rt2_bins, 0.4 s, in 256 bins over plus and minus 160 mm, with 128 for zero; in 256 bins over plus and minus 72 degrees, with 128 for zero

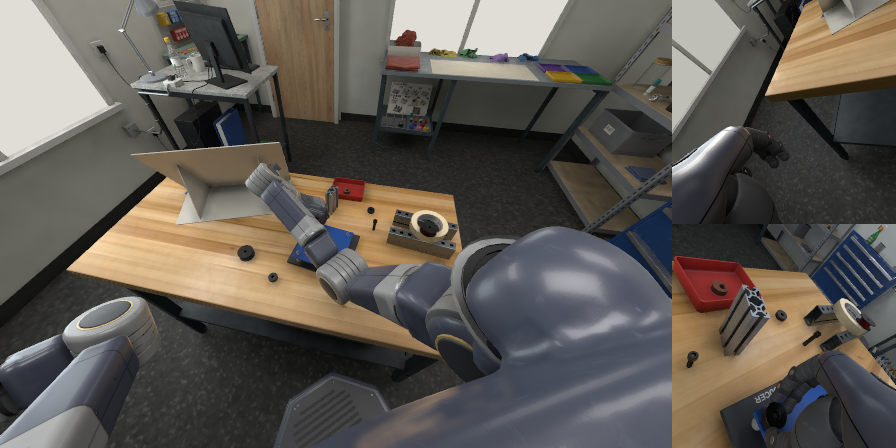R 564 -221 866, 0 0 -100, -25 -97 0, 21, tips 14 26 124, 25 63 126, 7 60 126, -10 43 56, -22 42 51. L 410 471 944, 0 0 -100, -100 -1 0, 73, tips 15 -3 125, 24 -91 126, 6 -91 126, -10 -40 66, -21 -39 60. Base. Head -30 50. Camera 101 -38 1438, 56 -32 -76, -50 -87 0

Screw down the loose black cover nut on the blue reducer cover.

0 128 129 141 128 128 129 172 127 120 128 129 137 128 128 136 128 128 128 129 128 128 128 128 128 128 128 128 128 61 128 128 128 128 128 128 128 128 128 128 128 128 128 128 128 128 128 128 128 128
